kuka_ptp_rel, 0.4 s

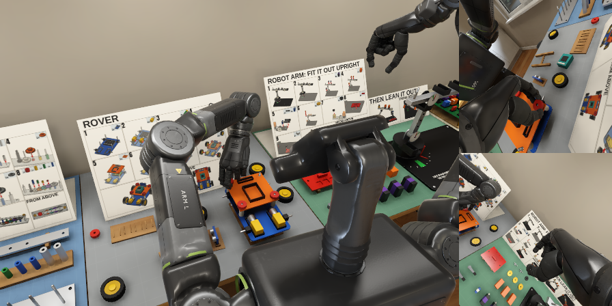R joints 140 56 -75 76 103 -105 4, 460 -351 410, 0 0 -100, 91 42 0, 17, tips 15 24 124, 15 69 126, 6 44 74, -10 40 66, -21 40 59. L joints 120 3 -112 65 132 -115 -156, 475 49 102, 0 0 -100, 84 -55 0, 17, tips 14 -30 124, 24 -62 125, 7 -63 125, -10 -43 56, -22 -42 51. Torso joints 181. Base. Camera -156 249 758, 73 -23 -64, -30 -95 0

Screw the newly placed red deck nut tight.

R: PTP_REL {A1 0.33, A2 -0.19, A3 0.09, A4 -0.30, A5 -0.02, A6 -0.26, A7 -0.03}
R: GRIP(17.9)
L: PTP_REL {A1 1.53, A2 -1.02, A3 -1.17, A4 1.32, A5 -1.75, A6 -0.19, A7 -6.13}
L: GRIP(2.4)
L: SET_thumb({thumb_x 1.6, thumb_y -0.1, thumb_z 0.8})
SET_torso({t1 -1.7})
